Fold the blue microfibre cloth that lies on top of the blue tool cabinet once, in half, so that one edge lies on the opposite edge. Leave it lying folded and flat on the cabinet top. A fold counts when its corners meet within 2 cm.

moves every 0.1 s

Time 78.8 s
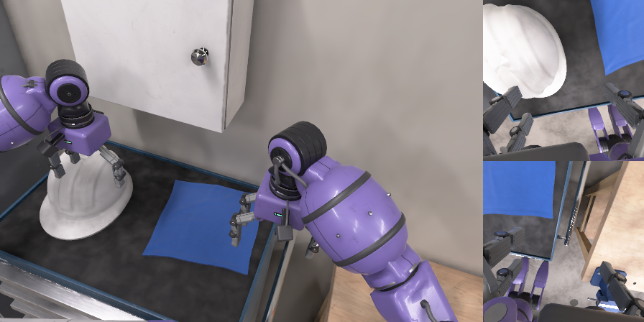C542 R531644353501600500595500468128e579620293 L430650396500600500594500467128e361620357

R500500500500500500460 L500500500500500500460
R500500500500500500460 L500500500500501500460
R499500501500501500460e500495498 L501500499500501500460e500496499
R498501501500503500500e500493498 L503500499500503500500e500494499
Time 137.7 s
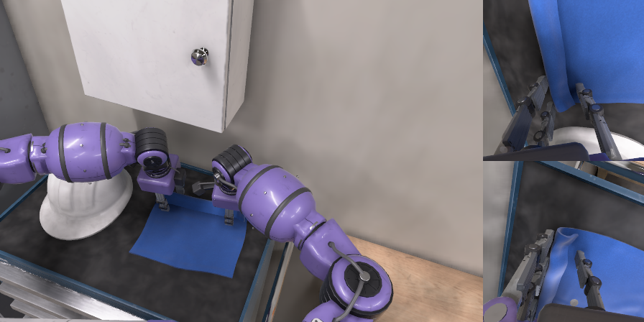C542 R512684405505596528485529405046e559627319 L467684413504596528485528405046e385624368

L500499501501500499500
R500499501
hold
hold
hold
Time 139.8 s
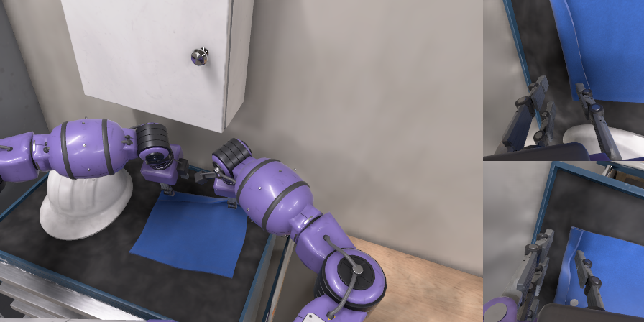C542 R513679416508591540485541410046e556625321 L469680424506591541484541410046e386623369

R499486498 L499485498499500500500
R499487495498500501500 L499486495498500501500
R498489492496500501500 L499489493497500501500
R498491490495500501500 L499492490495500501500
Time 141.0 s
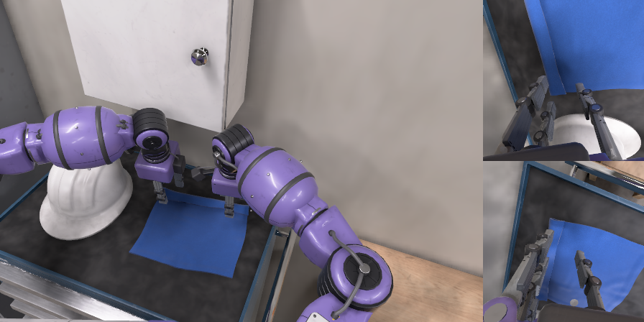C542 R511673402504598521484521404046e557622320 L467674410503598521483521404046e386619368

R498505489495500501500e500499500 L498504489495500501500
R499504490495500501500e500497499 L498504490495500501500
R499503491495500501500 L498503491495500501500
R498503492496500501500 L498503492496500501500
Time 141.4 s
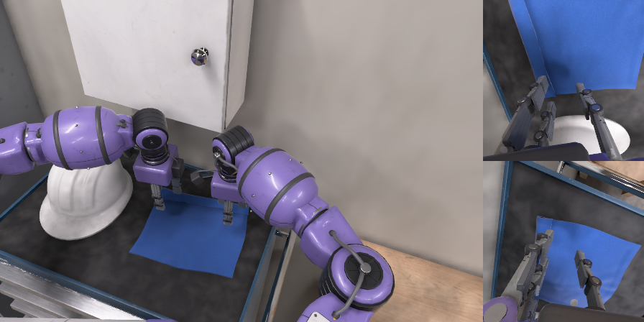C542 R510674397503599514484514402046e557621320 L466675406502599514483514402046e386619368

R498506492496500500500 L498506492496500501500
R499503494497500500500 L499503493497500500500
R499502495497500501500 L499503494497500500500
R499502495 L498502495
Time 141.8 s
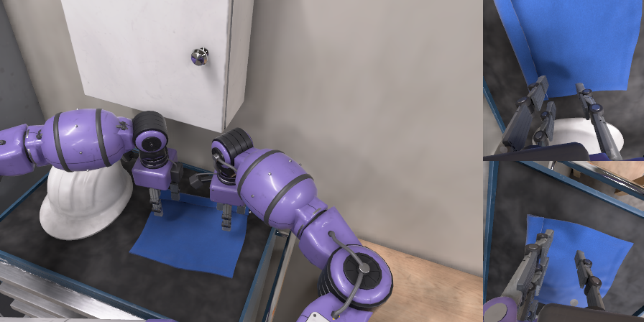C542 R510676394502600508484509402046e557622320 L465677402501600509483509402046e386620368

R499502496498500500500 L499502496498500501500
R500502496498500500500 L499501497
L500501498499500500500
R500501498
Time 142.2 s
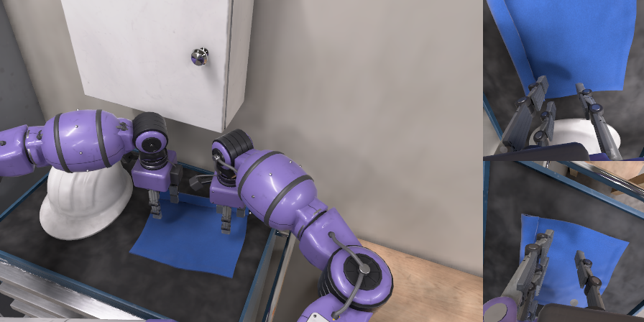C542 R510677393502600506484507402046e557622320 L465677401500600507483507402046e385620368

R500500499 L500500499
hold
hold
hold
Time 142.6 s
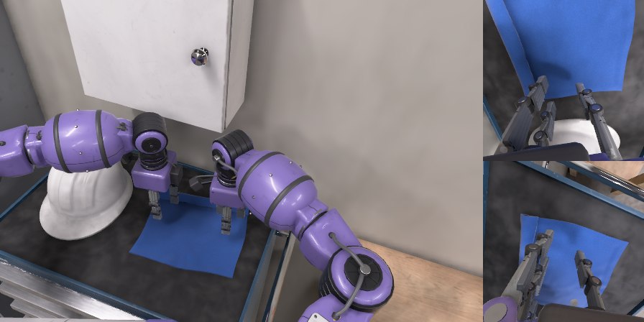C542 R510677392502600506484507402046e557622320 L465678401500600506483506402046e385620368

R500500500499500500500 L500501500
R500502501 L500502500499500500500
R500504501 L500503501
R500505501500501501500 L501504502
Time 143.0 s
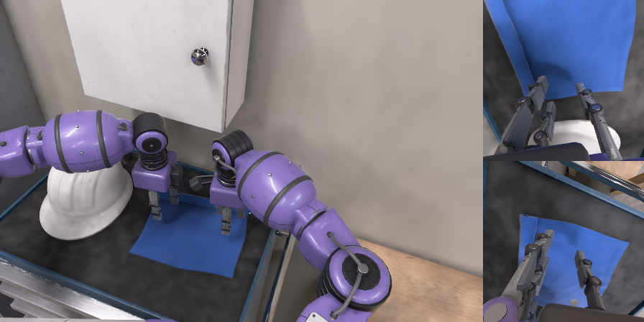C542 R510678393502600505484506401046e557623320 L465679401500600506483506402046e386621368

R500505502499501501500 L502505501499501500500
R501505502 L502506501
R500505502499501500500 L501506502
R500505502 L501505502500501501500
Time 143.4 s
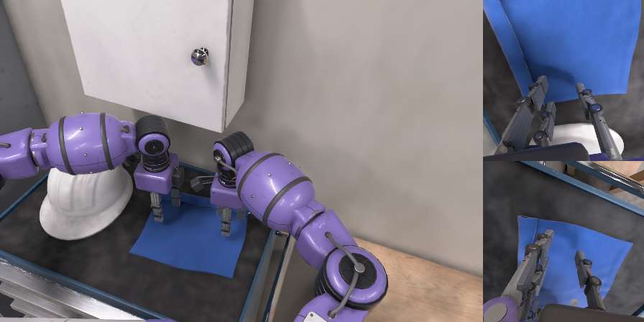C542 R510681394501600504482504402046e556624321 L466681402500600505482504402046e387622369

R500505502 L501504502499501500500
R501505502499501500500 L502505502499501500500
R501505502 L502505502
R501506502499501501500 L502505502499501500500
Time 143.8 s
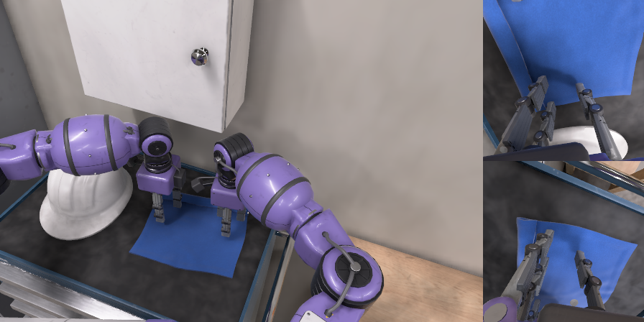C542 R510683395501600502481503402046e555625322 L466683403500600503480503402046e388623369

R501506501 L502505501
R501505501 L502505501
R501504501499501500500 L501505502499501500500
R501504501 L501505502
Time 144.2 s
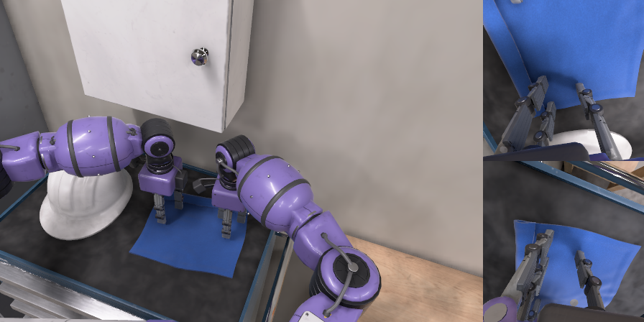C542 R510685395500600501480501402046e555626322 L467685403500600501479501402046e389625369

R500503502
R500502501 L500501500
L500500500
hold
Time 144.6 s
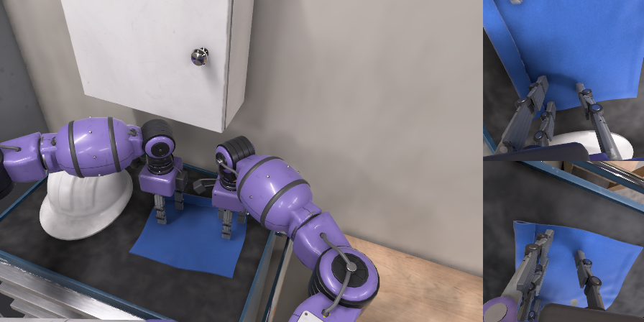C542 R510686395500600501480501402046e555627322 L467686403500600502479502402046e389625370

hold
L500501500
R500501500 L500502500
R500502500 L500502500
R500503500 L500503500
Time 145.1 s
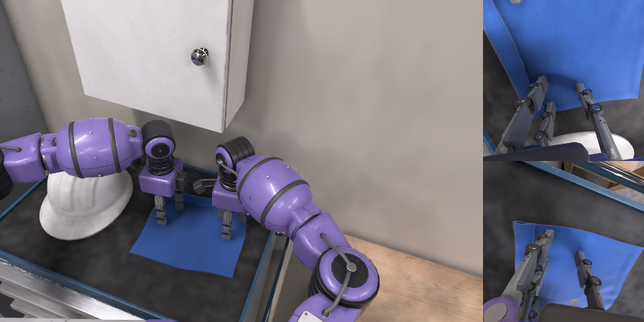C542 R510686395500600501480501402046e555627322 L467687404500600502479502402046e389626370

R500504500 L500504500
R500504500 L500504500
R500504500
hold
L500504500
R500504501
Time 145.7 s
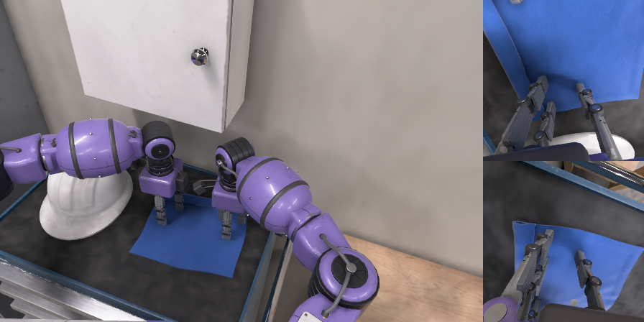C542 R510687395501600501480501402046e555627322 L467687403500600502479502402046e390626370

hold
hold
R500504500499500500490 L500504500500500501490
hold
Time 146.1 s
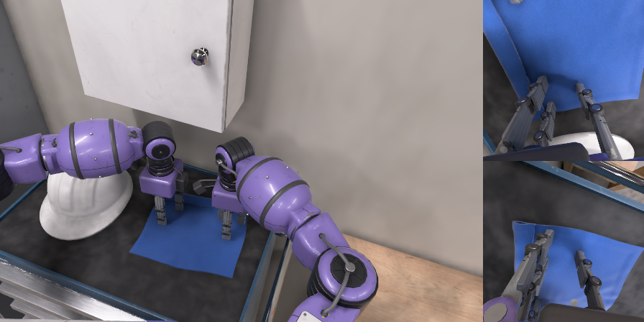C542 R510687395501600500480501402046e554627323 L467687403499600502479502402046e390626370

L500503500499500500500
hold
L500504501
hold
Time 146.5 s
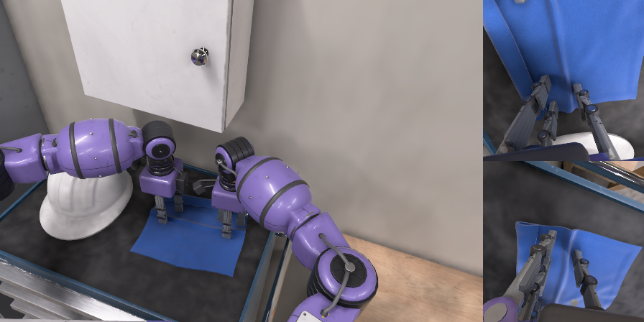C542 R510687395501600501480501402036e554627323 L467687403500600501479501402037e390626370

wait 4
R500504501500500500493 L500504500500500500492
hold
hold
hold
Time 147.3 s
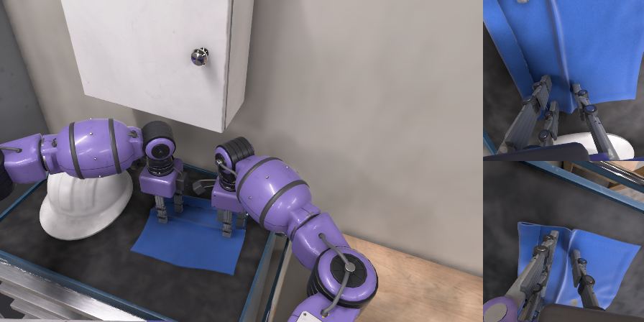C542 R510687395501600501480501402030e554627323 L467687403500600502479502402029e390626370

R500504500500500500497
hold
hold
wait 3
R501504501500501501494 L500504501500500500492
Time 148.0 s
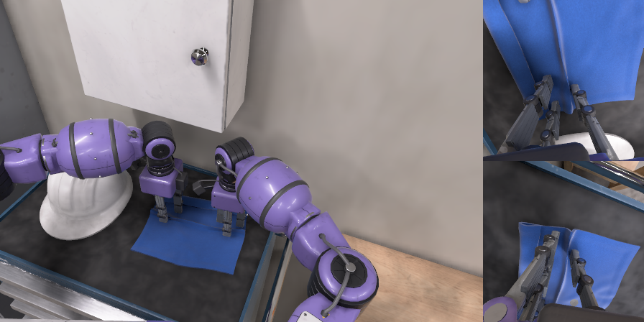C542 R510687395501600501480501402027e554627323 L467687403500600502479502402029e390626370

hold
R501505500499500500500
hold
R500504501
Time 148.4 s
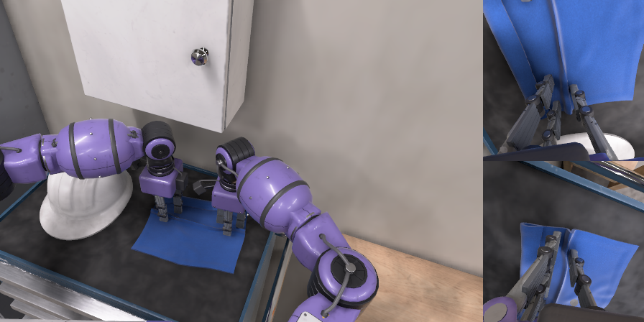C542 R510687395500600501479501402021e554628322 L467687403500600502479502402021e390626370

R500504501500500500500
hold
hold
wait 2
R500504500500500500490 L500504500499500500490
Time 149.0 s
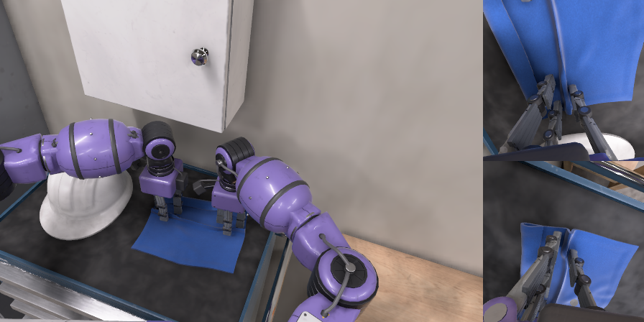C542 R510687395500600501479501402021e554627323 L467687403500600502479502402021e390626370

hold
hold
hold
hold
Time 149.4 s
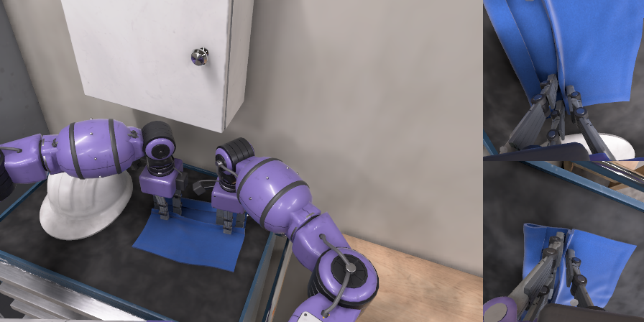C542 R510687395500600501479501402011e555628322 L467687403500600501479501402011e390626370

hold
R501504500
hold
L500504500
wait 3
R500504500499500500494 L500504500500500501494
R500504500499500500494 L500504500500500501494
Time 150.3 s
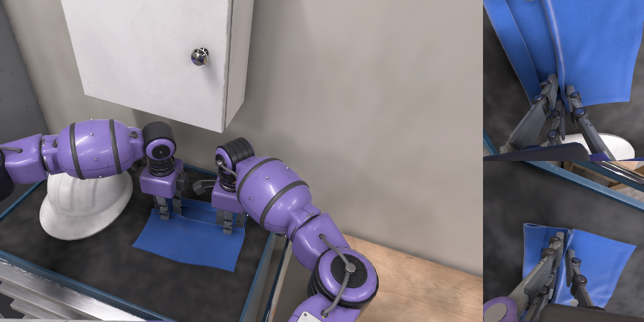C542 R510687395500600501479501402011e554628322 L467687403500600502479502402011e390626370

R501504500500500500494 L500504500500500500494
hold
L499503500
hold
L499503501
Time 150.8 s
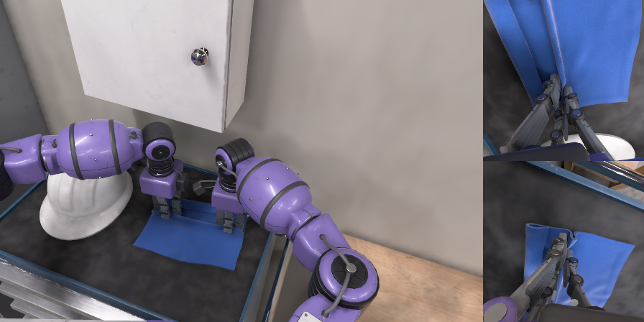C542 R510687395500600501479501402002e555628322 L467688403500600502479502402003e390626370

hold
R501504501
L499504501
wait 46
R500502500 L499501501
R500500500500500499500 L499499501
R500497499 L499497500500501500500
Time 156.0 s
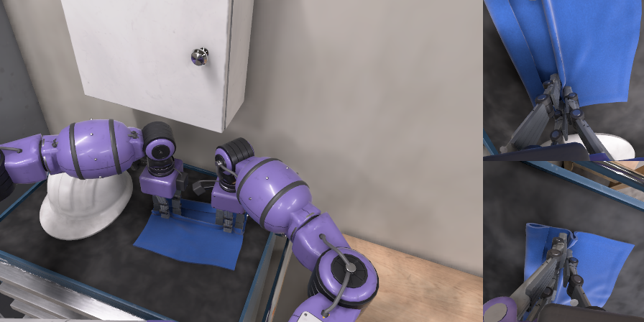C542 R510687395501600501479501402002e554627322 L467687403500600502479502402003e390626370

R500495499501500499500 L499495499501501500500
R501492499502500500500 L500493499502500500500
R501491499502500500500 L500491499
R500490498502500500500 L500489498502500500500
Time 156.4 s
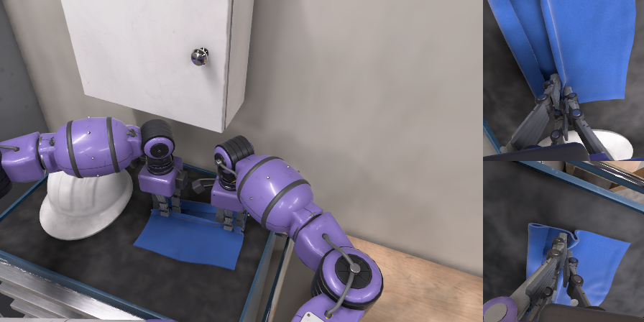C542 R510684395501600504479504402002e556626321 L467684403500600504478504402002e389625369

R500488498502500499500 L500488498502500500500
R500486498502500499500 L499487498502500499500
R499486498 L499487498502500499500
R500486497502500500500 L499486498502500500500
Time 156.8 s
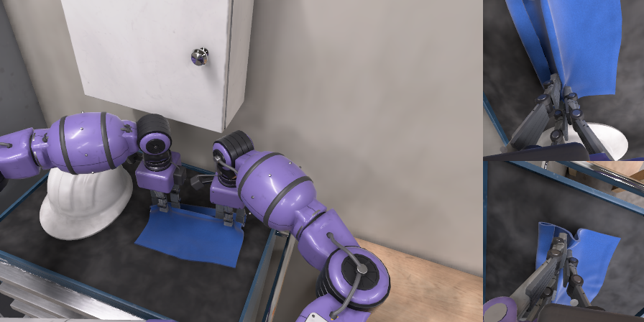C542 R510678394502600507480507402002e557623320 L467679402501600507478507403002e387622369

R500485497502500499500 L500485499502500500500
R500485498502500499500 L500484498502500500500
R499485498 L498483498502500500500
R499484498501500500500 L498483498502500500500
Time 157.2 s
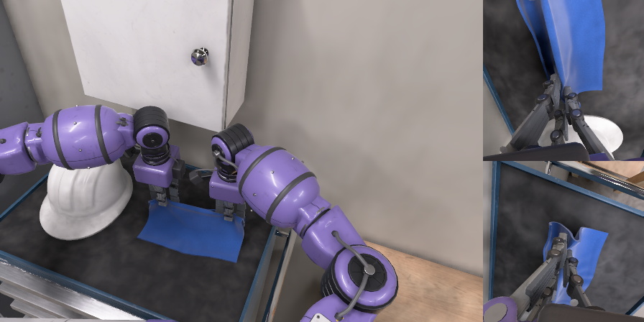C542 R510671393503599510480510403002e558620319 L467671401501599511478511403002e386619368

R500484499502500500500 L499484498
R500485499 L500485498501500500500
R500486498501500499500 L500485499501500499500
R500485498 L499485498501500499500
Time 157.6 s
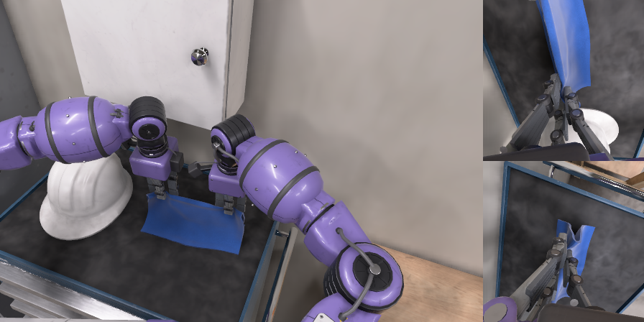C542 R510664392503599512480512403002e558616318 L467664400502599513479513403002e386616367

R500485498501500500500 L499486498501500500500
R500487498501500500500 L500487498
R500488499 L500488498
R500489499 L499489499501500500500
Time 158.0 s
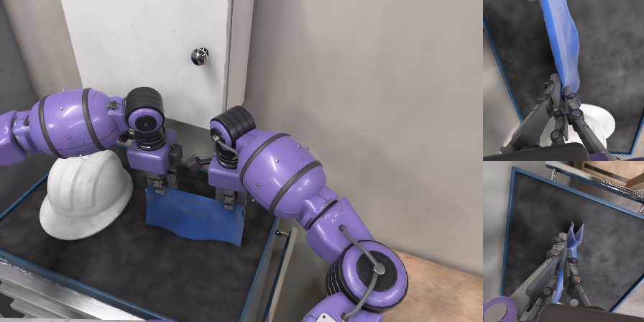C542 R510658391503599513480514403002e558614317 L467658399502599513479514403002e386614367

R500490499 L499490499
R500492499501500500500 L500492499
R501494499 L500494500
R501496500 L500496500
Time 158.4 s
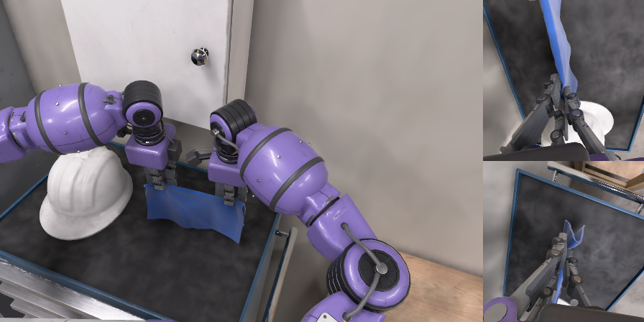C542 R509654391503599514480515403002e558612317 L466654399503599514479515403002e386612367

R500497500
L499499500
hold
hold
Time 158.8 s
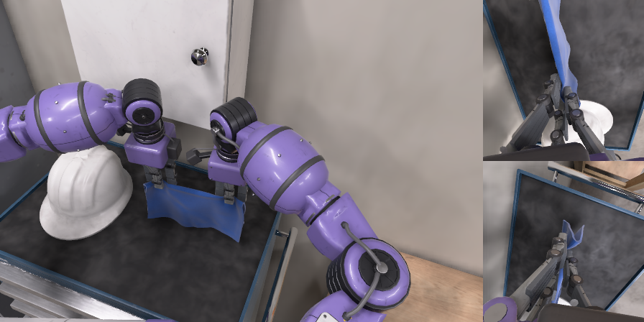C542 R509654391503599514480515403002e558612317 L466654399503599514479515403002e386612367

hold
hold
hold
hold
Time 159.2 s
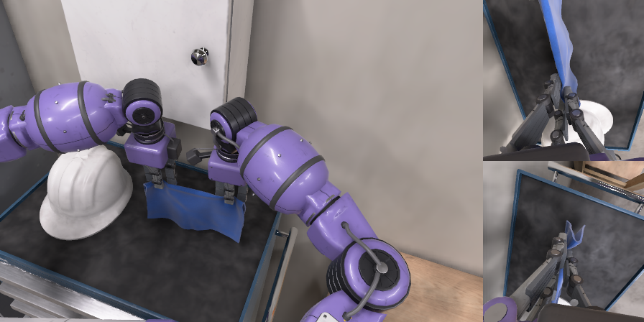C542 R509654391503599514480515403002e558612317 L466654399503599514479515403002e386612367

R500500500501500499500 L500500500502500500500e497496498
R500501499502500499500 L500500499503500499500
R500501498503500499500 L499500498504500499500
R499500497505500499500 L499500498505500499500
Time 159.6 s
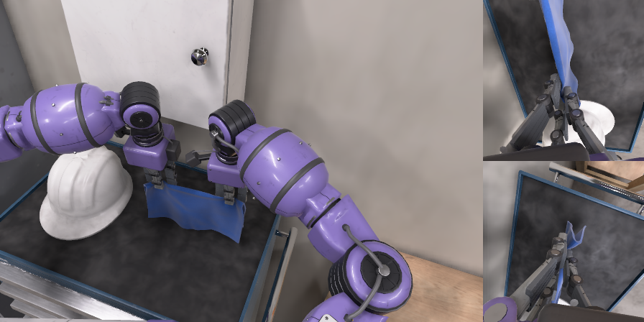C542 R509654391504598517480518404002e559612316 L466654399504598518479519404002e384611366

R499502497507500498500 L499502497506500499500
R500502497508500498500 L499502496507500498500
R500502496508500498500 L498502497508500498500
R499503496507500498500 L498502496508500498500
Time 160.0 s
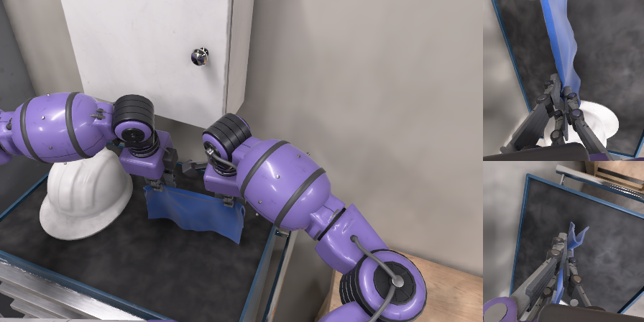C542 R509654389507596527480528406002e563613312 L466655397505596527480528406002e381611365

R499503497507500498500 L499502497508500498500
R500502497507500499500 L499502497507500499500
R500501497506500499500 L499502497506500499500
R499502497505499499500e505497493 L499502498505500499500
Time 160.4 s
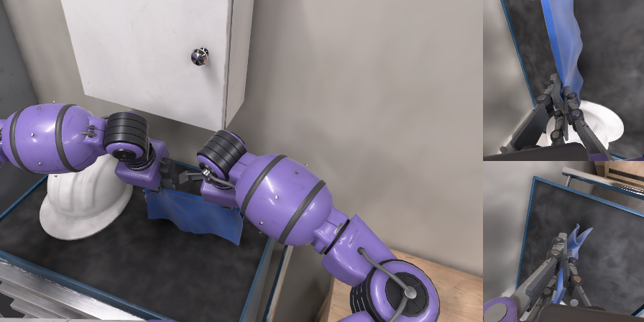C542 R509655388509592538481540410002e566613309 L466656396508591540480540411002e377611364

R499502498504499499500e504499495 L499502499504500499500
R501500499503500499500e502499497
L500500500501500500500
hold
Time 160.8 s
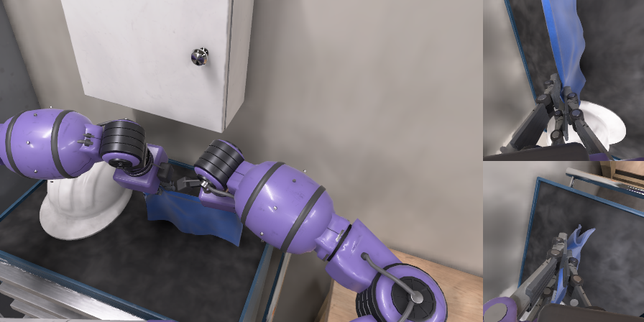C542 R508656387510590543482544412002e567613307 L465656395509590543481544412002e376612363

R500500500
L499500500
hold
hold
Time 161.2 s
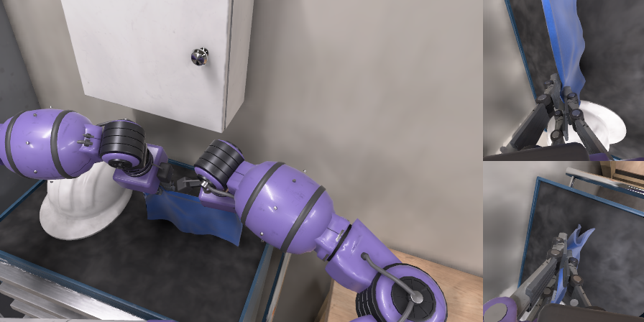C542 R508656387510590543482544412002e567613307 L465656395509590543481544412002e376611363

hold
hold
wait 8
L500501499
R500500499500501500500 L499502498
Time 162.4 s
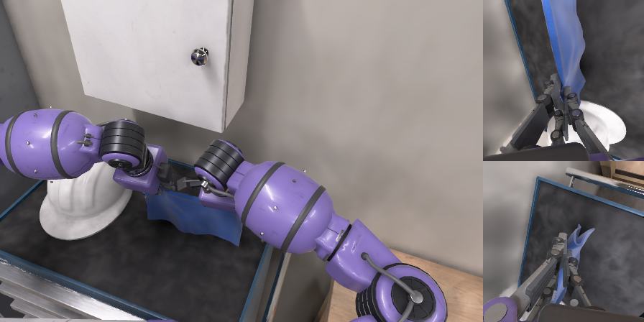C542 R508656387510590543482544412002e567613307 L465656395509590543481544412002e376612363

R500501497 L499503497
R499502495 L499503496
R499504494 L498504494
R499504493 L497505492
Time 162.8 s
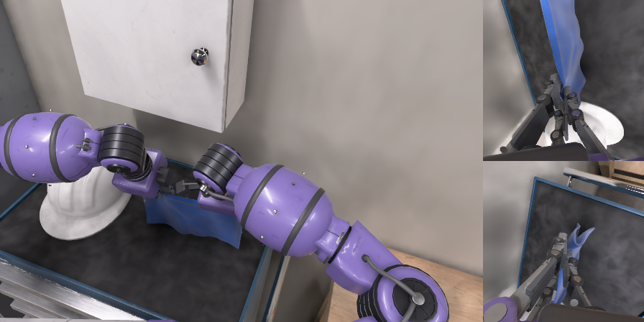C542 R508657385510590543481544412002e568613307 L465657394509590543481544412002e376612363

R499504491 L497505491
R498504489 L497504491
R498505488 L497504489
R497505488 L497504488
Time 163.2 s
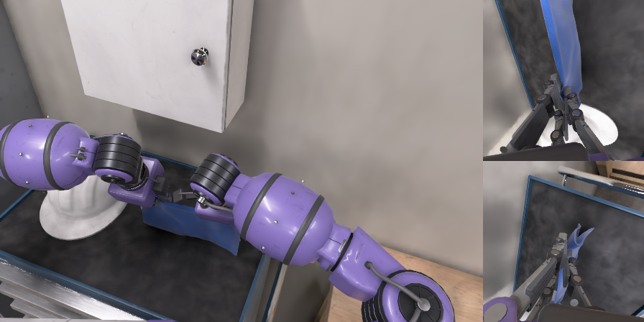C542 R507659380510590543481544412002e569613305 L464660389509590544481544413002e374612363

R497504487 L496504487
R497504486 L496504486
R497505485 L497505485e498497498
R497506485499500500500 L497506484499500501500
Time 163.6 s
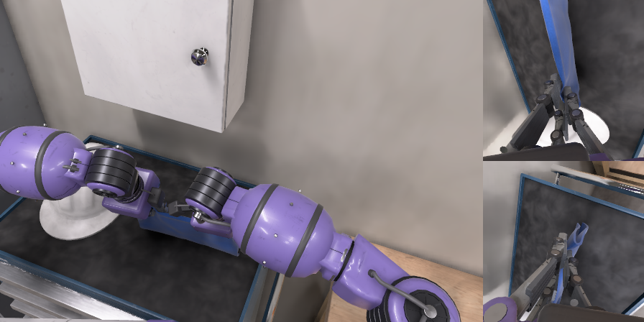C542 R506661374510590543481544412002e571614303 L463662383509589544481545413002e373612362

R497507485 L497507484
R496508485499500500500e503497495 L497508485499500500500
R496510485498500500500 L497511484498501500500
R497511486498500501500 L497511485
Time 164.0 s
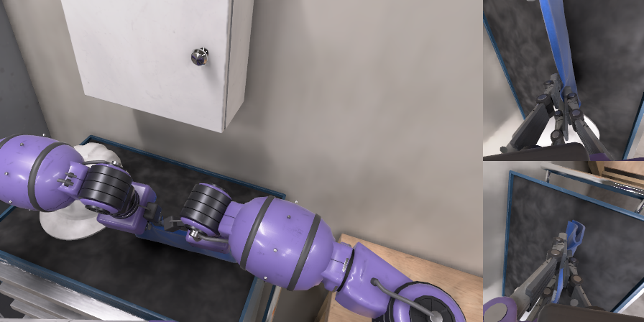C542 R504664368510590542481543412002e572614301 L462665376508590543481543412002e373613362

R497512487498500501500 L497512486498500501500
R497513487498500500500 L497513487
R497513487498500500500 L496513488498500501500
R497513487497500501500 L496513489497500501500
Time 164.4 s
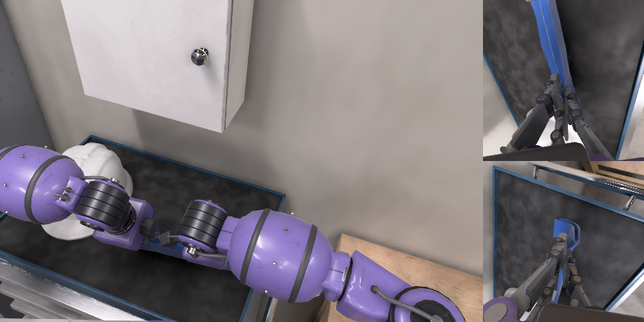C542 R503670362509592539481540410002e573616301 L460671369508591540480541411002e373615362

R498512487497500501500 L497512488497500500500
R498512488497500500500 L497512488497500500500
R498512489497500500500 L497512489497500501500
R498511489497500501500 L497512490497500501500
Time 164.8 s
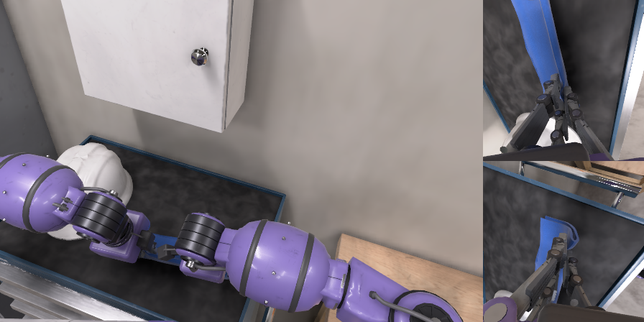C542 R502676356509593535480536409002e574619300 L459677364507593536480537409002e372617363

R498510490498500501500 L498510491497500501500
R498510491498500501500 L498509491497500501500
R499509492497500500500 L497509492
R499508493497500500500 L497509493498500500500
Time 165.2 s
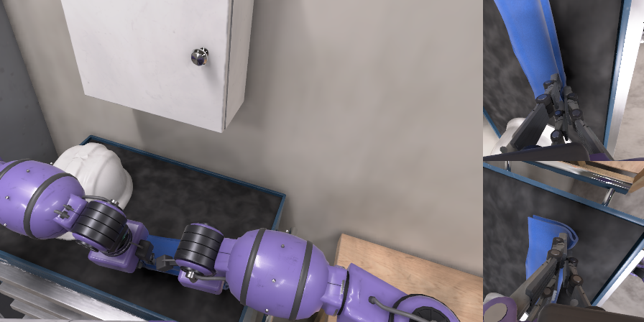C542 R501680352507595532480533408002e575620300 L458681360506594532480533408002e373619363

R498507494 L498508494498500501500
R498507494498500501500 L498507495498500501500
R499506495 L499505496
R500505496499500500500 L499504497499500500500
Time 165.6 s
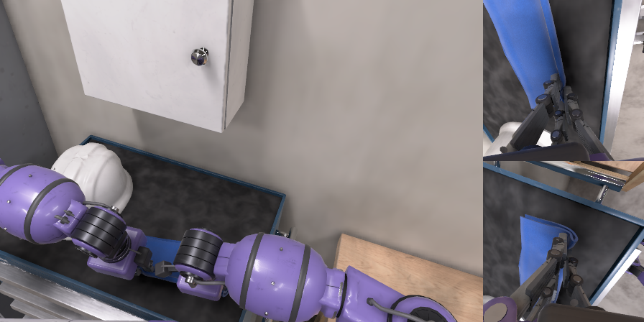C542 R500683350506595529480530407002e575622300 L457684358506595530479530407002e373621363

R500503497499500500500 L499503497
R500502498 L499502498499500501500
hold
hold
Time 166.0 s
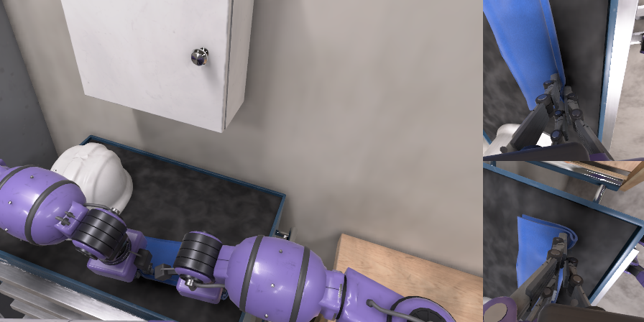C542 R500684349506596528480529406002e575623300 L457685357505596529479529407002e373621364

hold
R500499500500500499540 L499499500500500499540
R500498500500500499540 L499498500500500499540
R500498500499500500540 L499498499500500500540
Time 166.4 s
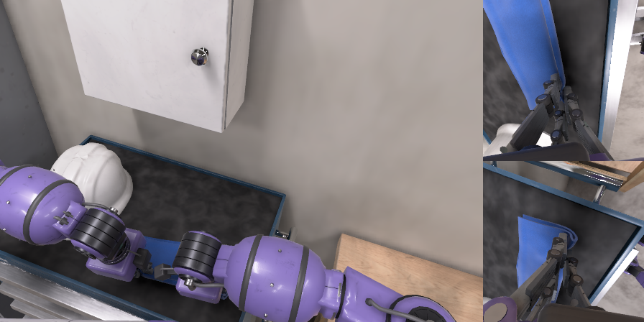C542 R500684349507596528480529406002e575622300 L457685357506596529479529407002e372621363

R500499500499500500540 L500498499500500500540
R500499499500500500540 L501498499500500500540
R499499499500499500540 L500498500500500500539
R499498499500499500532 L500498500
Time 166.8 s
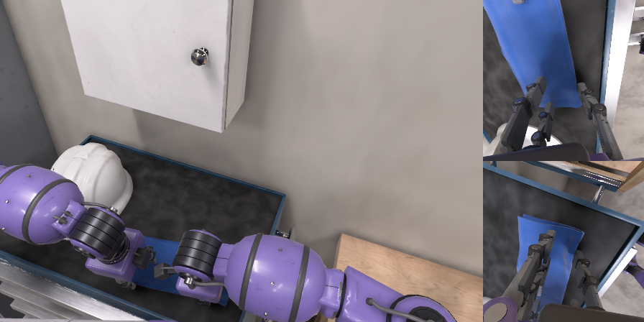C542 R500683348507596528480528406050e575622300 L457684357506596529479529407061e372620363

R499498500500500500500
R500499500 L500499499
hold
L500500500
